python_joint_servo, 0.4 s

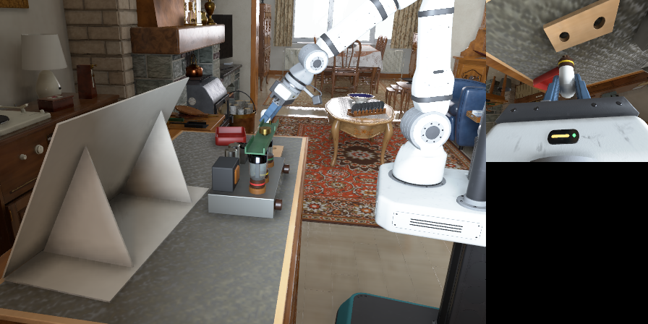R joints -16 -1 130 -19 16 39, 516 113 1038, 58 7 -81, 6 99 13, 29. Torso joints 455. Camera 201 1258 1333, 30 -89 -34, -95 -32 0
arm.servo_j([-0.287, -0.014, 2.274, -0.336, 0.284, 0.684])
arm.gripper.move(0.029)
torso.move(0.455)

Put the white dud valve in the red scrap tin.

arm.servo_j([-0.143, 0.084, 2.108, 0.299, 0.516, 0.221])
arm.gripper.move(0.019)
